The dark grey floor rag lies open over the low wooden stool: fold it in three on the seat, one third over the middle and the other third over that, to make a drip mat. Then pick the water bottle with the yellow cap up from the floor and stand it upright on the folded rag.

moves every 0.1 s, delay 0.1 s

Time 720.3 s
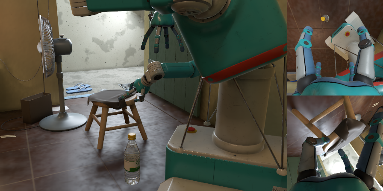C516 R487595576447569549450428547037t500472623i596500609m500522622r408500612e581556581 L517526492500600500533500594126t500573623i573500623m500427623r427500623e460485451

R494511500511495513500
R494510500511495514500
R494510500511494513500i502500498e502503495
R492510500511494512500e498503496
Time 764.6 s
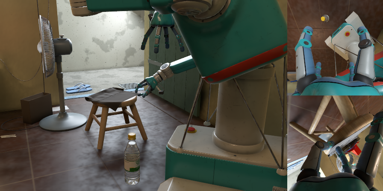C516 R493605622420557481444418487009t500489623i596500608m500511624r407500611e591540599 L517526492500600500533500594126t500573623i573500623m500427623r427500623e460485451

R501496500t500505500m500495500
R502493500t500505500m500494501
R503492500t500506499m500492501
R503493500t500507499m500491500
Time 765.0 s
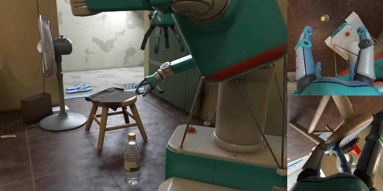C516 R493603622420557481444418487001t500493625i596500608m500507626r408500612e592539600 L517526492500600500533500594126t500573623i573500623m500427623r427500623e460485451

Rt500508499
Rt500508495i499500501m500485493r497500497
Rt500514491i495500504m500475487r499500499
Rt500519487m500468481r502500502
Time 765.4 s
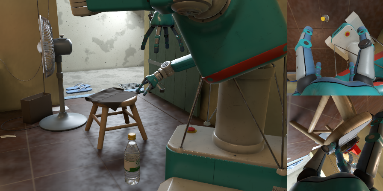C516 R494602622420557481444418487000t500494626i596500609m500506628r408500612e593539600 L517526492500600500533500594126t500573623i573500623m500427623r427500623e460485451

Ri495500504m500470482r504500503
R501498500t500520488i495500504r504500503
R507495498501500498500i495500504r504500503
R512490494501501496500i494500504r504500503e517482511
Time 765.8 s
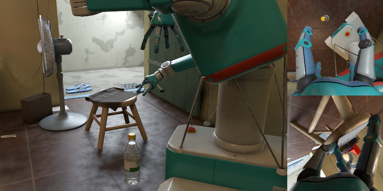C516 R494601622420557481444418487000t500496624i590500614m500503626r412500615e593539600 L517526492500600500533500594126t500573623i573500623m500427623r427500623e460485451

R518489492501502495500i494500504e520476513
R517488492501502495500i494500504r502500501
R515488493501501495500i494500503
R511490493501501495500i495500503
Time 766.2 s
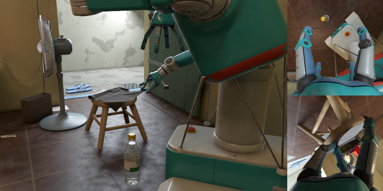C516 R501597618425564484438423487000t500496625i583500618m500503627r416500618e601529605 L517526492500600500533500594126t500573623i573500623m500427623r427500623e460485451

R499492493502502492500i496500502
R487495494502503489500i496500502
R477496497502503488500
R472498498502504487500i497500501
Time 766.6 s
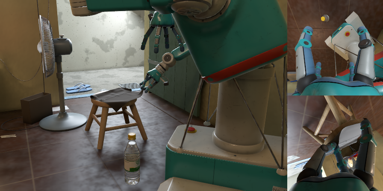C516 R499596615433573487428432487000t500496625i578500621m500503627r419500620e596516613 L517526492500600500533500594126t500573623i573500623m500427623r427500623e460485451

R469499498502505486500i498500501
R468499498502505486500
R471494500502505487500
R474488504502505487500
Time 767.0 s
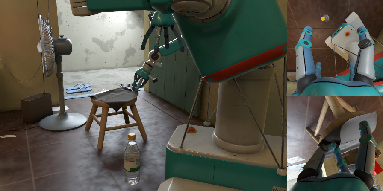C516 R486596614449586493415448490000t500496625i576500622m500503627r419500620e579515616 L517526492500600500533500594126t500573623i573500623m500427623r427500623e460485451

R478482508501506488500
R480477511500506489500
R482475512500507490500
R483475512500507490500
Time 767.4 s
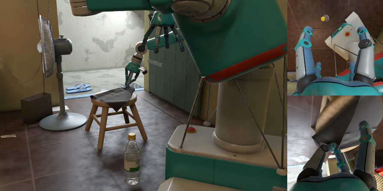C516 R477588619464593498407464497000t500496625i576500622m500503627r419500620e566515615 L517526492500600500533500594126t500573623i573500623m500427623r427500623e460485451

R483475512500507490500
R483476512500506490500
R489484508500504493500
hold
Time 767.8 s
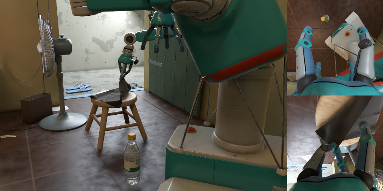C516 R470579624478598501403478505000t500496625i576500622m500503627r419500620e553512613 L517526492500600500533500594126t500573623i573500623m500427623r427500623e460485451

R500498500
hold
hold
hold
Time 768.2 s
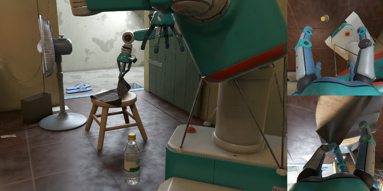C516 R469579624480598501402480506000t500496625i576500622m500503627r419500620e551511613 L517526492500600500533500594126t500573623i573500623m500427623r427500623e460485451

hold
hold
hold
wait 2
R493504510501512501500
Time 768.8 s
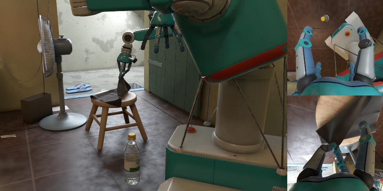C516 R469579624479598501402479506000t500496625i576500622m500503627r419500620e551511613 L517526492500600500533500594126t500573623i573500623m500427623r427500623e460485451

R486510520501524502500
R479515523501525504500
R476517523502522506500
R489521521503523506500
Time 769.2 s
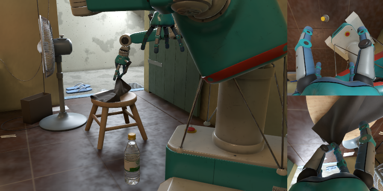C516 R464583632478597508408476531000t500496625i576500622m500503627r419500620e544514609 L517526492500600500533500594126t500573623i573500623m500427623r427500623e460485451

R506524519504525505500
R516523516503522504500
R518519513502517503500
R517515511502513502500
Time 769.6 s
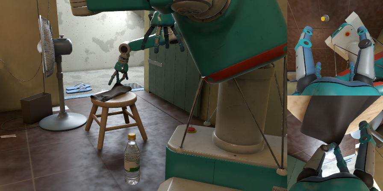C516 R464593640475595519426469559000t500496625i576500622m500503627r419500620e541519605 L517526492500600500533500594126t500573623i573500623m500427623r427500623e460485451

R515513509502510501500
R509507504501506501500
R503501501
hold
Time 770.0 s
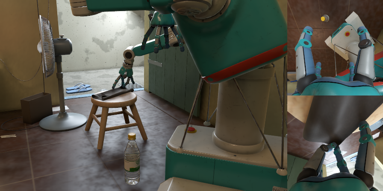C516 R469599644477594525436466569000t500496625i576500622m500503627r419500620e544522605 L517526492500600500533500594126t500573623i573500623m500427623r427500623e460485451

hold
hold
hold
Rr498500499
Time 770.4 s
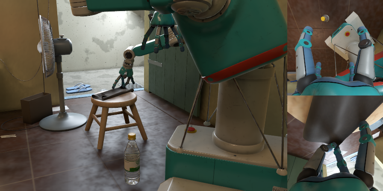C516 R469599644477594525436466569000t500496625i576500622m500503627r419500620e545522605 L517526492500600500533500594126t500573623i573500623m500427623r427500623e460485451

Rt500511493i504500498m500481489r494500496
Rt500495498i512500493m500501496r489500492
Rt500485499i516500490m500517498r486500489
Rt500483499i512500493m500520498r487500490
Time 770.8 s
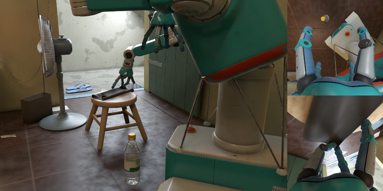C516 R469599644477594525436466569000t500494623i582500619m500504626r415500617e545522605 L517526492500600500533500594126t500573623i573500623m500427623r427500623e460485451

Rt500484499i511500492m500521496
Rt500493500i507500494m500510499
Rt500498500
Rm500500501
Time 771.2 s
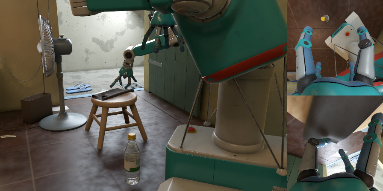C516 R469599644477594525436466569032t500477623i594500610m500522623r404500609e545522605 L517526492500600500533500594126t500573623i573500623m500427623r427500623e460485451

Rt500501500
Rt500501500
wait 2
R500489501
R498480502e503489509
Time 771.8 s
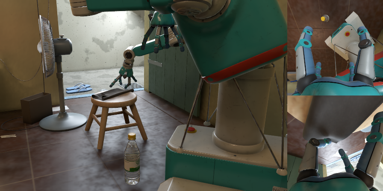C516 R469599644477594525436466569031t500478623i596500608m500522623r404500608e545522605 L517526492500600500533500594126t500573623i573500623m500427623r427500623e460485451

R498474501e505486510
R498474497501498500500
R495480489502490503500
R492490481502480505500
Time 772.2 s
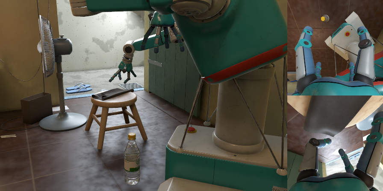C516 R469591644477594525436466569031t500478623i596500608m500522623r404500608e547517609 L517526492500600500533500594126t500573623i573500623m500427623r427500623e460485451

R490496476503474507500
R489499473504472508500
R489501471504471508500
R488500472503471508500
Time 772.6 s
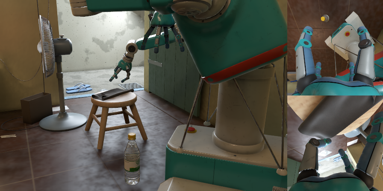C516 R465588636462590520422457545031t500478623i596500608m500522623r404500608e554517612 L517526492500600500533500594126t500573623i573500623m500427623r427500623e460485451

R488501474502472508500
R488503475501472509500
R489504476500472510500
R489505477499472511500
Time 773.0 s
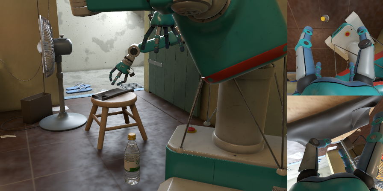C516 R459589622444583501417444503031t500478623i596500608m500522623r404500608e556520611 L517526492500600500533500594126t500573623i573500623m500427623r427500623e460485451

R489506480498473511500
R488507481498475510500
R488509484499484506500
R488510488
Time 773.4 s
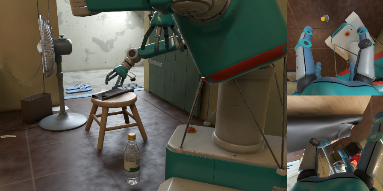C516 R454591614437574479429433477031t500478623i596500608m500522623r404500608e552527606 L517526492500600500533500594126t500573623i573500623m500427623r427500623e460485451

R493506494
hold
hold
R500502497500505502500
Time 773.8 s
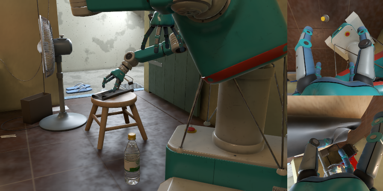C516 R450595609436572472434431471031t500478623i596500608m500522623r404500608e548530602 L517526492500600500533500594126t500573623i573500623m500427623r427500623e460485451

R499506494499509504500
R496505493499506503500
R493502495
R491499496
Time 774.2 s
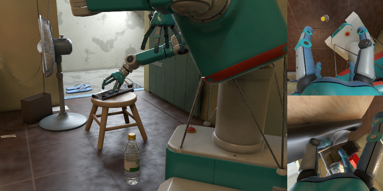C516 R449597607432570477434428477031t500478623i596500608m500522623r404500608e550532601 L517526492500600500533500594126t500573623i573500623m500427623r427500623e460485451

R491498496
R491497496
R490497495
R490497496500501500500
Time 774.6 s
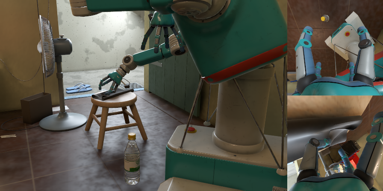C516 R445597606432569477434428477031t500478623i596500608m500522623r404500608e546532599 L517526492500600500533500594126t500573623i573500623m500427623r427500623e460485451

R490495496
R494496498
hold
hold
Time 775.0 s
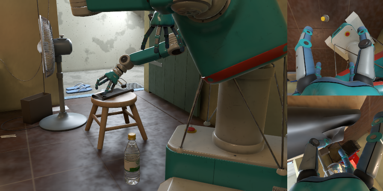C516 R441596604432569477434428478031t500478623i596500608m500522623r404500608e542532597 L517526492500600500533500594126t500573623i573500623m500427623r427500623e460485451

hold
R503492499
R506487498500501500500e512492513
R508489496500508499500e515490516
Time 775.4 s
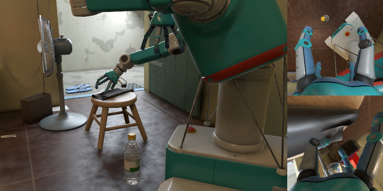C516 R442595604432569478434428478031t500478623i596500608m500522623r404500608e543531598 L517526492500600500533500594126t500573623i573500623m500427623r427500623e460485451

R508494494500515498500e516494513
R508496491500518497500e515502506
R507497491500519497500e513509499
R507497491501520498500e511517492
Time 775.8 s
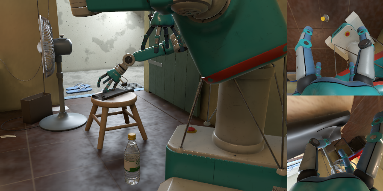C516 R445593601431572492428431493031t500478623i596500608m500522623r404500608e550529603 L517526492500600500533500594126t500573623i573500623m500427623r427500623e460485451

R507499490501519498500e510521487
R508500490500517498500
R508502490500511499500
R507504490
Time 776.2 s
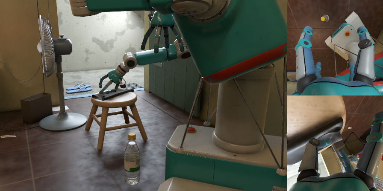C516 R448593597434574509427433511031t500478623i596500608m500522623r404500608e554537599 L517526492500600500533500594126t500573623i573500623m500427623r427500623e460485451

R504502493
hold
hold
R501499500
R500499499
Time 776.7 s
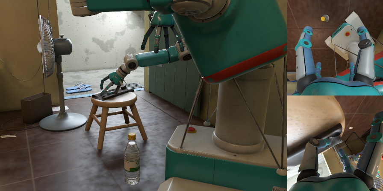C516 R450594595434574511427433512031t500478623i596500608m500522623r404500608e556539597 L517526492500600500533500594126t500573623i573500623m500427623r427500623e460485451

R495501495
R490504492
R491505493
R493505497
